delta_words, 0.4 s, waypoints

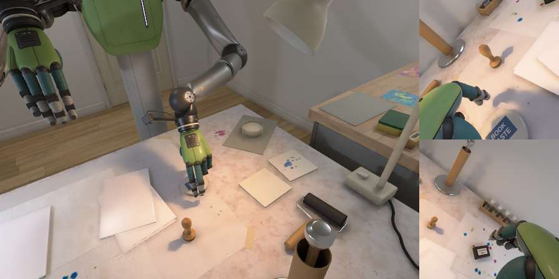R -298 207 432, 0 100 0, 50 0 -87, 96, tips 15 -12 123, 21 106 124, 4 106 125, -13 107 122, -28 104 102. L -82 502 501, 0 100 -2, -28 2 96, 96, tips 15 13 123, 24 -105 124, 7 -106 125, -10 -40 66, -22 -39 59. Camera 539, -4 59 80, 100 7 0

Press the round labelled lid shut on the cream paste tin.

R right 0 L down 7 away 1 close 5t500492502i500505501m500502500r500500500l500499500
